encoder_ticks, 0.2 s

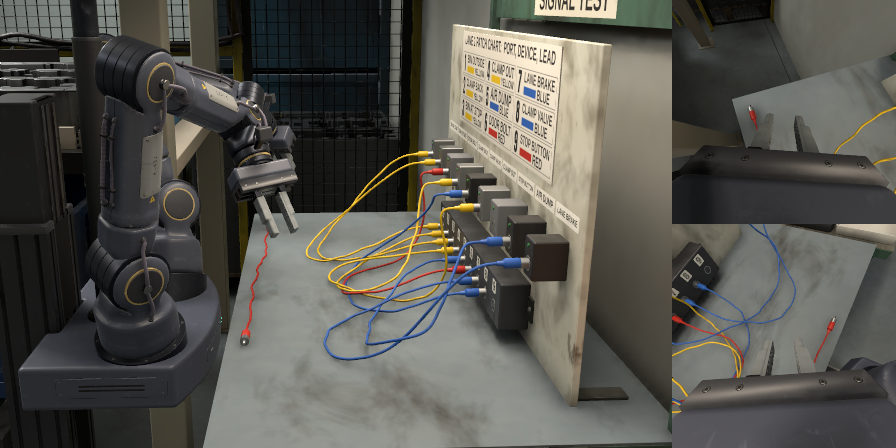R joints -37 11 21 118 -49 92 132, 316 -126 156, 37 -52 -77, -85 -52 -6, 29. L joints 29 -25 19 128 -52 52 78, 302 409 154, 32 56 -77, 91 -41 8, 29. Torso joints 379. Base. Camera 361 -1406 532, 4 96 -28, 100 -4 0
1626,2178,2288,3388,1490,3099,3546,29,2383,1766,2264,3502,1454,2638,2939,29,379,0,0,2048

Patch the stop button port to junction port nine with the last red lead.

1646,2125,2264,3458,1535,3118,3610,29,2424,1762,2270,3527,1431,2661,3004,29,379,0,0,2048
